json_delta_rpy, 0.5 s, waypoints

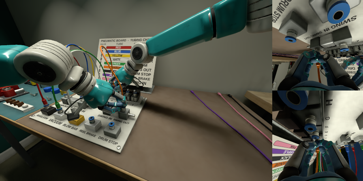R 585 102 71, 31 59 -75, -39 79 46, 2, tips 0 -2 120, 5 0 122, 0 13 121, -13 0 121. L 434 58 62, 39 -52 -76, 25 85 -46, 0, tips 0 -13 109, 0 0 119, 0 -14 121, -6 0 117. Base. Head 0 25. Camera 165 0 250, 91 0 -42, 0 -100 0

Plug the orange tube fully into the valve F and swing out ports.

{"right": {"position": {"x": -1.6, "y": -1.6, "z": -18.1}, "rotation": {"roll": -1.2, "pitch": 1.0, "yaw": 0.2}, "grip": 0.00, "thumb": {"thumb_x": 0.0, "thumb_y": 23.7, "thumb_z": -21.5}, "index": {"index_x": -37.0, "index_y": 0.0, "index_z": -39.8}, "middle": {"middle_x": 0.0, "middle_y": -35.0, "middle_z": -30.8}, "ring": {"ring_x": 35.5, "ring_y": 0.0, "ring_z": -31.9}}, "left": {"position": {"x": 2.4, "y": 0.2, "z": -11.4}, "rotation": {"roll": 0.4, "pitch": 0.6, "yaw": 0.2}, "grip": 0.02, "thumb": {"thumb_x": 0.0, "thumb_y": 15.1, "thumb_z": 14.0}, "index": {"index_x": 2.5, "index_y": 0.0, "index_z": 4.5}, "middle": {"middle_x": 0.0, "middle_y": 0.1, "middle_z": 2.0}, "ring": {"ring_x": -1.6, "ring_y": 0.0, "ring_z": 6.5}}}
